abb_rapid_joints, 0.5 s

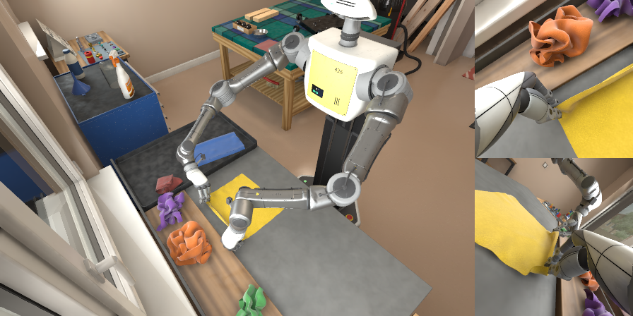R joints 53 35 -59 58 126 -51 -95, 714 -117 35, 19 35 -92, -4 94 35, 0, tips 18 46 134, 27 52 135, 7 51 135, -11 51 131. L joints 55 27 -59 67 58 -72 50, 712 130 36, -46 -13 -88, -88 -1 47, 0, tips 17 -41 136, 24 -54 135, 6 -51 136, -11 -51 132. Torso joints 791. Base. Camera 974 611 1061, -37 -59 -72, -81 58 -7
T_ROB_R: MoveAbsJ [53.3,35.2,-58.6,58.1,126.4,-50.9,-94.6], vmax, fine, tool0;
T_ROB_R: g_MoveTo 0.0;
T_ROB_R: Set_thumb [17.8,46.2,134.4];
T_ROB_R: Set_index [27.4,51.9,135.0];
T_ROB_R: Set_middle [6.5,50.8,135.1];
T_ROB_R: Set_ring [-11.2,51.3,131.5];
T_ROB_L: MoveAbsJ [54.6,27.1,-58.7,66.7,58.1,-71.7,49.7], vmax, fine, tool0;
T_ROB_L: g_MoveTo 0.0;
T_ROB_L: Set_thumb [16.8,-41.0,135.6];
T_ROB_L: Set_index [24.5,-53.7,135.4];
T_ROB_L: Set_middle [6.0,-51.2,135.9];
T_ROB_L: Set_ring [-11.2,-50.8,131.6];
Set_torso [791.4];
Set_base [0.0,0.0,0.0];

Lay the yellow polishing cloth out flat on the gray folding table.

T_ROB_R: MoveAbsJ [53.7,32.8,-57.6,53.6,125.7,-51.9,-96.4], vmax, fine, tool0;
T_ROB_R: Set_thumb [20.2,66.9,125.8];
T_ROB_R: Set_index [22.0,40.6,129.5];
T_ROB_R: Set_middle [5.9,44.8,132.0];
T_ROB_R: Set_ring [-11.3,51.8,131.5];
T_ROB_L: MoveAbsJ [54.9,25.9,-59.6,64.6,57.4,-71.3,49.0], vmax, fine, tool0;
T_ROB_L: Set_thumb [19.8,-66.8,125.6];
T_ROB_L: Set_index [21.3,-40.3,130.1];
T_ROB_L: Set_middle [5.6,-44.6,132.2];
T_ROB_L: Set_ring [-11.2,-51.4,131.6];
